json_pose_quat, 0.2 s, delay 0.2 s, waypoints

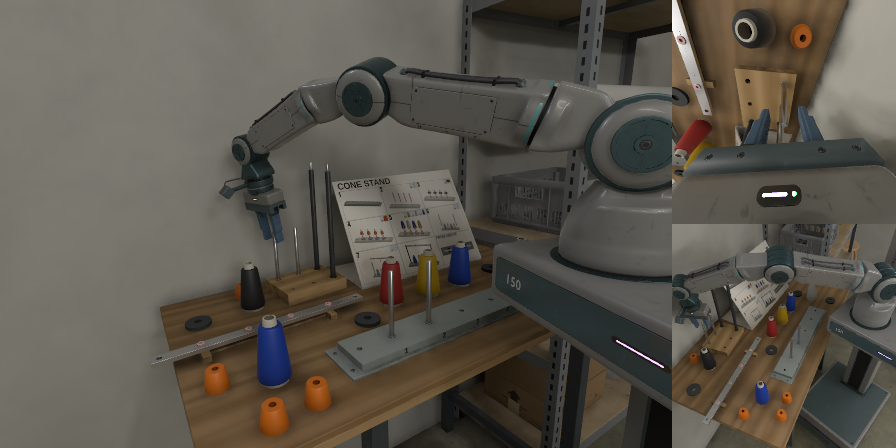R 523 -522 150, -15 -9 -99, 55 -83 -1, 40. Base. Camera 534 410 392, -18 -96 -23, -98 20 -5
{"arm": {"position": [0.523, -0.522, 0.150], "rotation": [0.020, 0.954, 0.288, -0.084], "gripper": 0.040}, "base": [0.000, 0.000, 0.000]}

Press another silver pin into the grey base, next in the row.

{"arm": {"position": [0.521, -0.524, 0.133], "rotation": [0.018, 0.955, 0.283, -0.085]}, "base": [0.000, 0.000, 0.001]}
